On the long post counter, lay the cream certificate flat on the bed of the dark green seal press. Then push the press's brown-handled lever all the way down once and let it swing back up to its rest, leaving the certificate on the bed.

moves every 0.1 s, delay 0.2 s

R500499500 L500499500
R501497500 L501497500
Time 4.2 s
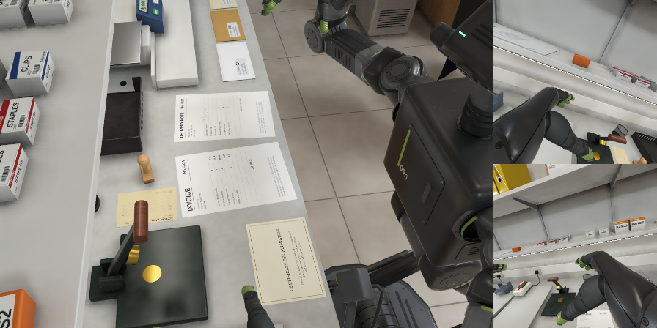C549 R525609440473552419407465508096t515488623i521606624m504606625r487607622l472604602e554663514 L489623298450551570584511553096t515512623i521394624m504394625r487393622l472396602e564673264

R501490500e504491501 L501490500e503490499
R502482500e506483501 L502481500e506481499
R502474500e507475501 L502472500500500501500e507472499
R502470500e509470503 L501470500e504469500
R500469500e510469504 L500470499e502470500
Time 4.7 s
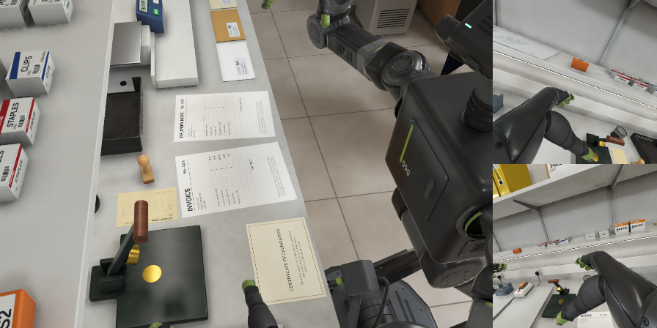C549 R525603441473552419407464508096t515488623i521606624m504606625r487607622l472604602e556657515 L489616298450551570584511553096t515512623i521394624m504394625r487393622l472396602e566667264

R499473500e508473503 L499474499e502473500
R499477499e504478501 L499478500e503476500
R499480499e502481500 L499480500e503479500
R499481499e502482500 L499481499e503480501
R499479499e503480500 L499480499e503478501
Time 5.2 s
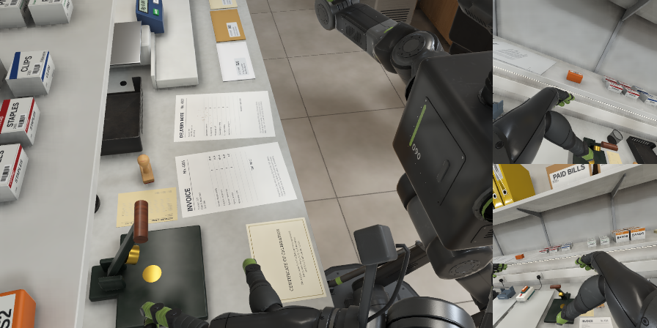C549 R525591441473552419407464508096t515488623i521606624m504606625r487607622l472604602e560644516 L489604298449551570584511553096t515512623i521394624m504394625r487393622l472396602e567654264

R499479500e501481499 L499480500e504478500
R499484500e498487497 L500485500e505482499
Re498495498
hold
L500501500500500499500
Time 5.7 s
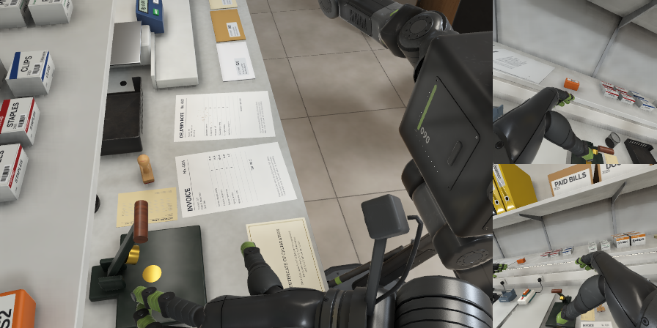C549 R524583441473552419407464508096t515488623i521606624m504606625r487607622l472604602e560637515 L489596298449551570584511553096t515512623i521394624m504394625r487393622l472396602e569645264

hold
hold
L500500501r500501500
L501509507497500500500t500494501i500506501m500506500r500506500l500504502
L502521515493501500500t500489501i500511501m500512500r500512500l500509504
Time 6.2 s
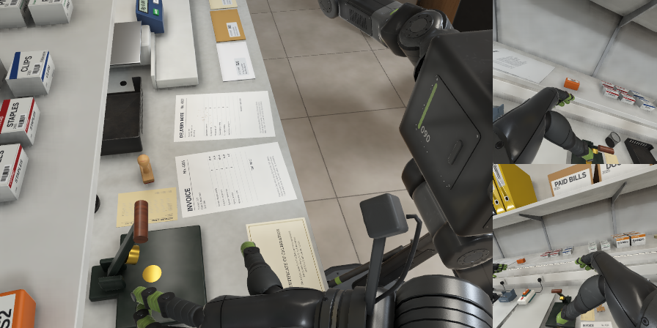C549 R524583440473552419407465508096t515488623i521606624m504606625r487607622l472604602e560637515 L489597298450551570584510553096t515512623i521394624m504394625r487393622l472396602e569645264

L503534524490501500500t500488501i500512501m500512500r500512500
L503541529488501500500t500487500i500512500m500512500r500512500
L503545533486501499500t500488500i500511500m500512500r500512500l501505503
L503546534485502499500t500488500i500511500m500512500r500512500l501510503
L504546535485502499500t500487500i500511500m500512500r500512500l501514503
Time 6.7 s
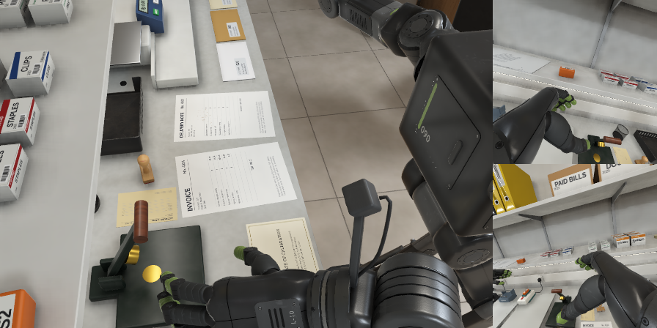C549 R525583440473552419407465508096t515488623i521606624m504606625r487607622l472604602e560637515 L490614309451562561585519550068t515495624i521412626m504411625r488411622l472405607e572653264

L504546536486502499500t500489500i500511500m500512500r500512500l500515501
L504546536486501499500t500490500i500512500m500512500r500512500l500512500
L503546536485501499500t500491500i500506500m500505500r500505500l500510500
L503545535485502499500t500498500i500505500m500505500r500505500l500505500
L503545536485502499500t500497500i500503500l500503500
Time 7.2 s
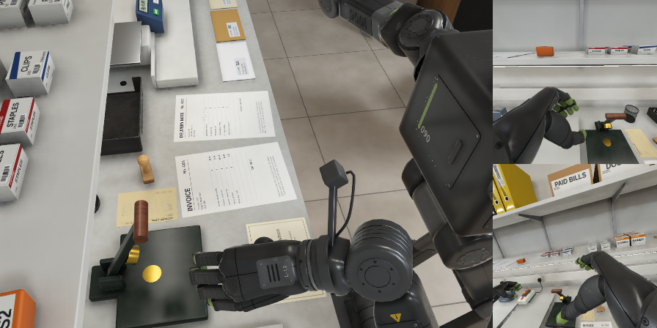C549 R525583441473552419407465508096t515488623i521606624m504606625r487607622l472604602e560637515 L491637326453576544586529542034t515478625i521429626m504429625r488429622l473426609e572661269

L504546536485502499500t500498499i500504499
L504546536485501499500t501488497i500507498m500503499l500501500
L504546534486501499500t500498500i500501500m500501500
L503547534486501499500t500502501i500498501
L503549532486502499500m500499500e494518523
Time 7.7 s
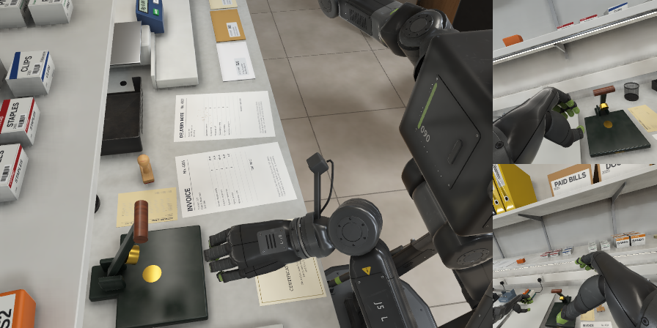C549 R524583441473552419407465508096t515488623i521606624m504606625r487607622l472604602e560637515 L493660343456586525588536531021t516470623i521435624m504433625r488431622l473429609e568670279

L503549531487502499500e496517523
L503549529488501500500e498517523
L504551529488501499500
L503552527488501499500
L503550526489501499500
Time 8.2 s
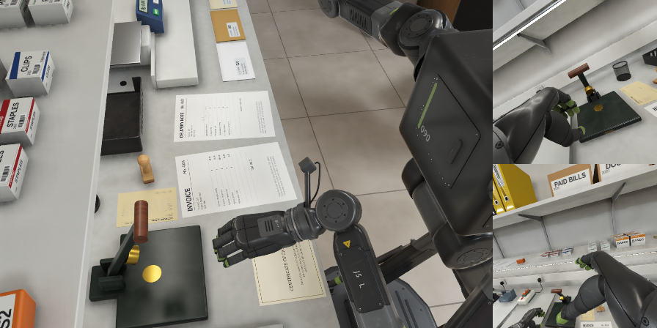C549 R524583441473552419407465509096t515488623i521606624m504606625r487607622l472604602e560637515 L494684358457590506589541521028t515475624i521432626m504432625r488431622l473429609e566679291

L503544522491501500500e501513521
L502534517493501500500
L501519509
L500508503
L501501499500500500500
